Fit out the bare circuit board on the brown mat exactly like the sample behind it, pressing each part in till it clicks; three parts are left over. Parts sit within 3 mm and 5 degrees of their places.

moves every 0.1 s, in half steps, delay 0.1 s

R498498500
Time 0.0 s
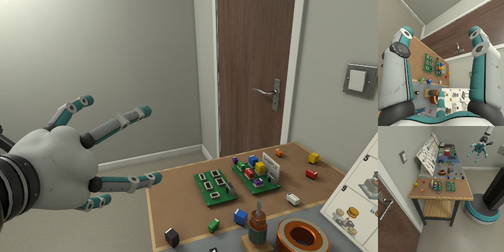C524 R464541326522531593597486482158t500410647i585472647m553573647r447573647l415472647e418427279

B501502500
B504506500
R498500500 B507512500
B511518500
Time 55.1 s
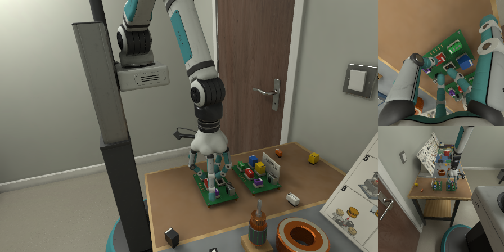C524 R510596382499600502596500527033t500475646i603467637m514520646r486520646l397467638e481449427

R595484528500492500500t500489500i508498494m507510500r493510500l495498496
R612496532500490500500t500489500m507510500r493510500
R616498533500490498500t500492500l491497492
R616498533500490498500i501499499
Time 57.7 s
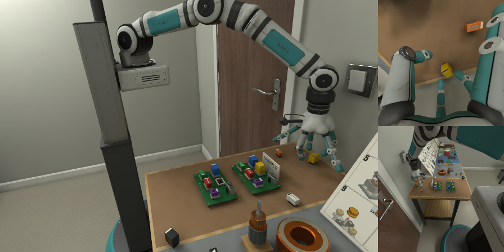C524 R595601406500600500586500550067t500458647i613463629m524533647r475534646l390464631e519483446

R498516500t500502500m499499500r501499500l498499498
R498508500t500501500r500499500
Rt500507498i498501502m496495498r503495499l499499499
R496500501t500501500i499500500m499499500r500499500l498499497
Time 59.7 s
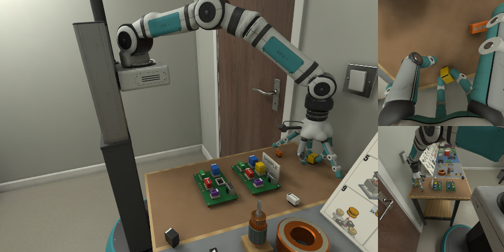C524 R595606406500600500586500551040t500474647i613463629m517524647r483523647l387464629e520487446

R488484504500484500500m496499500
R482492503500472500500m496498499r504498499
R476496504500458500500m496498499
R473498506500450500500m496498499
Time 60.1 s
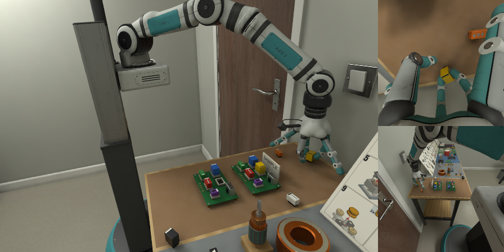C524 R593604407500600500579500561041t500474647i613463629m517524648r483524648l387464629e519483446

R473498506500452500500m496498498r504498498
R477496506500462500500m495498498r504497498
R484502504500476500500m495498498r505497498
R492506503500488500500m495498498
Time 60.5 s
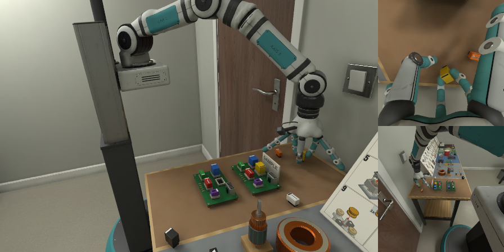C524 R588604407500600500554500584039t500474647i613463629m517522647r483522647l387464629e518478446

R496506503
hold
R498500500
R498500500r506499498
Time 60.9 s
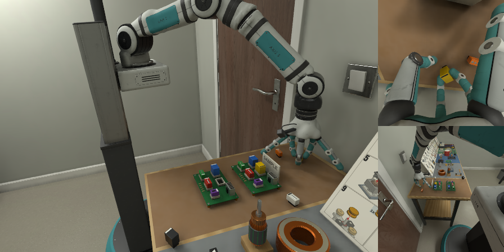C524 R587606408500600500549500587038t500474647i613463629m516522647r483521647l387464629e518479446

R498500500
R498500500t500499500
Rt500497499m496501498r504501498
R496498499t500499499m495500498r505501498
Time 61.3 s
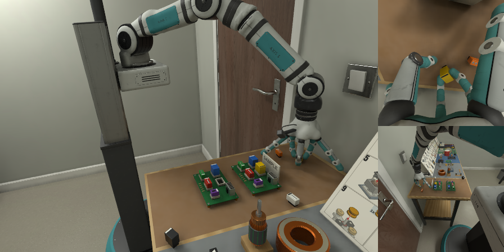C524 R587606408500600500549500587038t500473647i613463629m517521647r484521647l387464629e518479446

R495496497t500496500m497503499r503504499
R495496497t500498500r503503499
R495496497t500495500m499506499r501506499
R495498497t500499500m498504499r502503499
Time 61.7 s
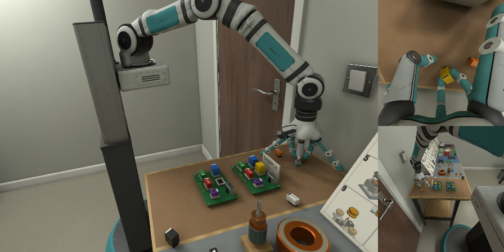C524 R587606407500600500549500587044t500470646i613463629m517524646r483525646l387464629e518479445

R496498499t500496500m501506499r499505499
R496498499t500494501m504507500r496507500
Rt500491500m506510500r494509500
Rm506506500r494506500
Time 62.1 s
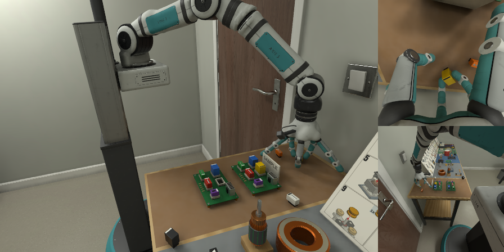C524 R587606406500600500549500587055t500465647i613463629m519530646r482530645l387464629e518479445

Rm504501501r496501501
hold
R498496500r499498501
R498482500500502500500m500499500
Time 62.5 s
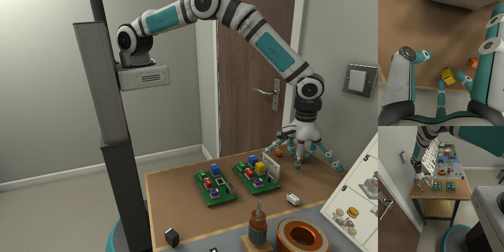C524 R587606406500600500549500587069t500459646i613463629m524535646r476535646l387464629e518479445

R498464502500508500500t500501500m500499500r500499500
R499454504500522500500t500504500m498496500r502497500
R499456506500540500500t500508500m496493500r504494500
R501470506500558500500t500510500m494491500r506492500
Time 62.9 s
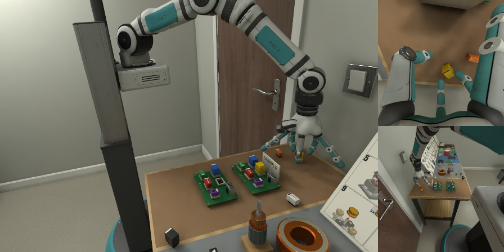C524 R587600406500600500556500583066t500460646i613463629m524533647r476533647l387464629e517475446

R501488508500572500500m495494500
R501498510500578500500t500507498i499500501m496494498r504494498l502500502
R503498510500580500500t500500501i500500499m499499500r501499500l500499500
R503498508500580500500t500502500m498498500r502498500l499500500
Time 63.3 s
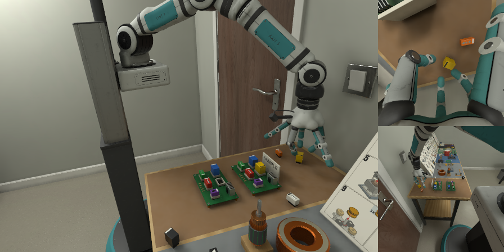C524 R587597408500600500589500545046t500470646i613463629m518525646r481526646l387463629e516472447

R503498508500580500500t500506498i499500500m496496498r503495498l501501501
R503498508500578500500t500518491i499500501m490487493r510486493l504502503
R501498508500576500500t500499501i504499497m500499501r500499501l500500499
R501496506500562500500t500500501i504499497m500499501r501500501l498499498
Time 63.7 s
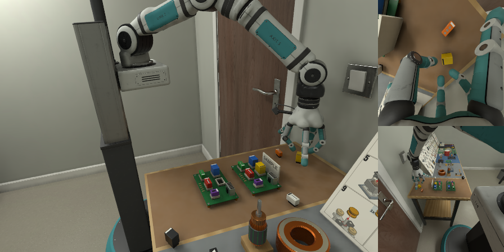C524 R589597409500600500599500487031t500478643i608465633m514520644r486520644l390465632e517473448

R501496506500546500500t500490505i504499496m504506504r496506504l493498494
R501498504500528500500l494498494
R498498502500512500500m502503501l496499497
hold
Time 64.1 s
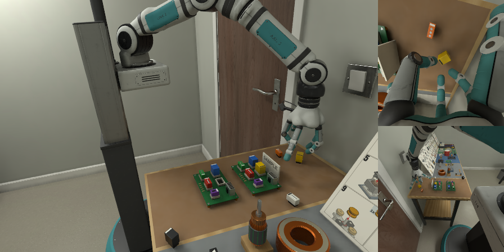C524 R589597410500600500588500452037t500473646i612464630m515521646r485521646l388464630e517473448

hold
hold
R501504506500502498500
R501514510500504498500
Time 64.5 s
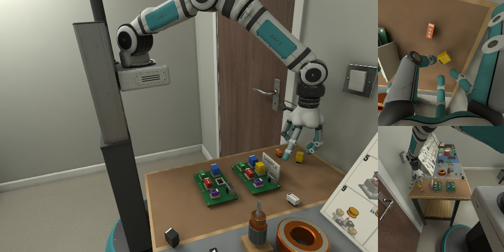C524 R589597410500600500587500451040t500472647i613463629m516523646r484522647l388464630e517473448

R502528512500504500500
R503534510500504500500t500502500m499499500r501498500
R501530508t500502499r501498499
R499518504t500509497i497501503m496494498r505493497l501500501
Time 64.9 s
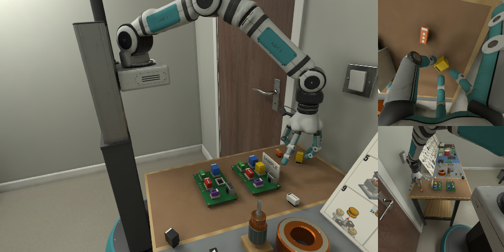C524 R590604412500600500585500448039t500473647i613463629m516522646r484522647l388464630e519477448

R498508502t500502500i500500501m499498500r502498500l499499499
R498502500t500502501m498497501r502498501
R498500500t500501502m499498501r501499502
Rt500503501m498497501r502497501
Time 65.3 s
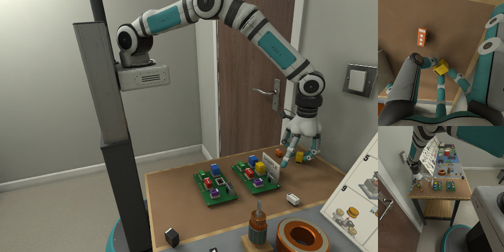C524 R591606412500600500585500448031t500477646i612464630m514519647r487519646l388463630e519479448

Rt500505500m497496500r503496500
Rt500505500m497495500r503495500
Rt500505500m496495500r504495500
Rt500503498m498497498r502497498
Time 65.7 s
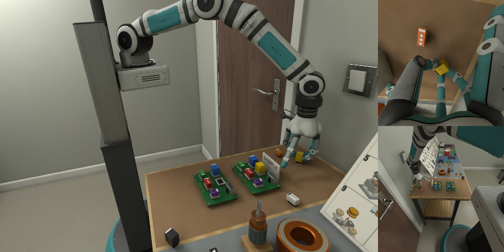C524 R591606412500600500585500448022t500481647i611464631m511516648r489515648l387463629e519479448

R496496501t500515491i499500500m492489492r508488492l502501502
R492482499t500525482i497501503m486481484r514481484l505502504
R485460496500496500500t500530478i494502505m484478482r516477481l507503506
R464434489500490500500i494502505m486479483l506502505
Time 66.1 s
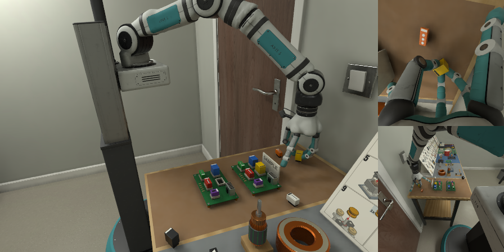C524 R590603412500600500586500448017t500483646i608465634m509514646r492514646l391464632e519478448

R441418483500482500500t500528480i494502504m487478484l506502505
R417430474500476500500i495502504r513477482l506502505
R400456468500470502500i496501503l506502504
R394480465500468502500i495502503l506502504
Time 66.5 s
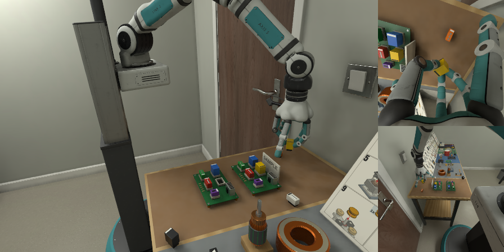C524 R576589407501600500592499462017t500483645i602467639m509514646r492514646l398467638e511461447

R394492465500468500500i499500501
R394498465500466500500i499500500l505501503
R394498465500466502500i498501501m488478484r512477483
R394498465500468502500
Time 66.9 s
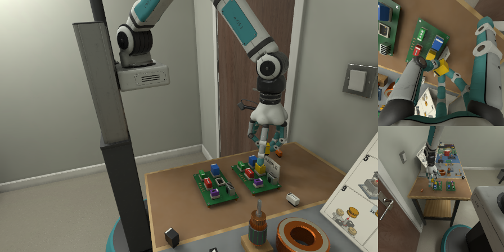C524 R553588399501600500599499486017t500483645i598468641m508514646r492514646l404469642e500451443

R394498465498468500500i496501502r512476483l502501501
R394498465498468500500
R396498467500468502500i496501502m489477484l502501501
R409502471500472502500
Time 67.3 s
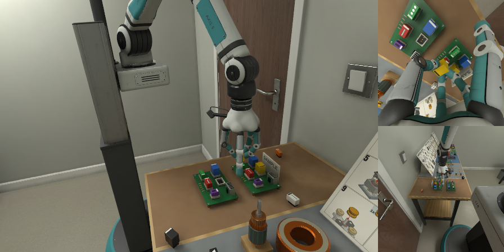C524 R530588391501600500599499511017t500483645i594469643m508514646r492514646l407470643e490445438

R426508477500476500500i497501502r511476483l502501501
R452526487500484500500
R475544494498492502500
R492548499498498502500
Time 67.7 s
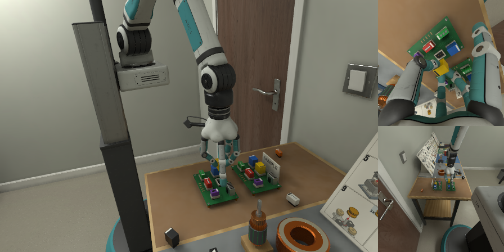C524 R517592386501600501597499526017t500483645i591470645m509514646r492513646l408470644e483444433

R498538500i501500499r510475482l502500500
R500520502
R498506502
Ri498501501m490477484l501500500
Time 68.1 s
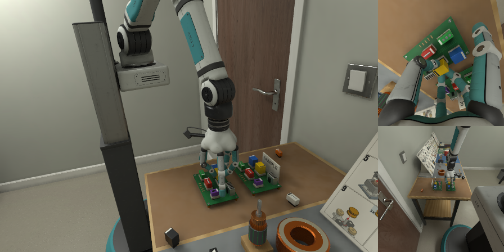C524 R516599386500600500597500526016t500483646i592470644m508514645r492513646l411471645e485450429

hold
R500498502
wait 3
R500502502498498498500m491476484r509475482
R502506502498496498500
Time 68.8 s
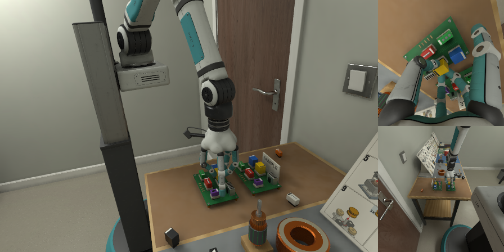C524 R516600386500600500597500526017t500483646i590471645m509513645r492513646l411471645e485450429

R502508502
R500508502
R498506502
R498506502
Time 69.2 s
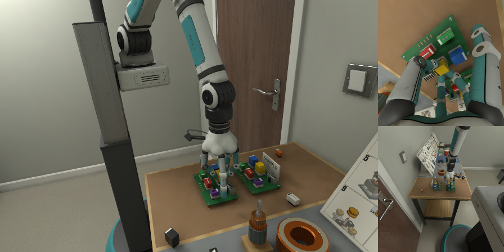C524 R517601386501600499596500528016t500483646i590471645m509513645r492513646l411471645e486451429

R498510502
R498512502m492477485r508475483
R498514502
R498516502
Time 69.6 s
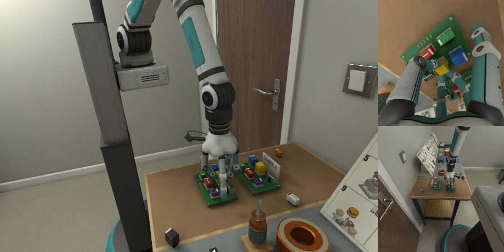C524 R517602386501600499596500528016t500483646i590471645m509513645r492513645l411471645e486452428

hold
R498510502
R498504502
R498500502m493477485r507475483
R498496502
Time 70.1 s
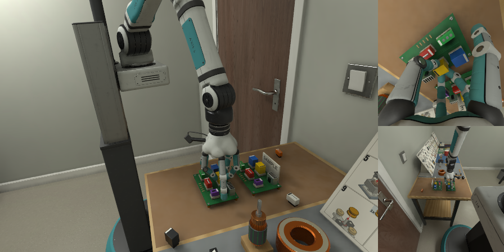C524 R517603386501600499596500528016t500483646i590471645m509513645r492513646l411471645e486453428

R498492502
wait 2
Rt500523485m492484490r509483489
R498496502t500508496m498494497r502493497
Rt500499500m501500500r499500500
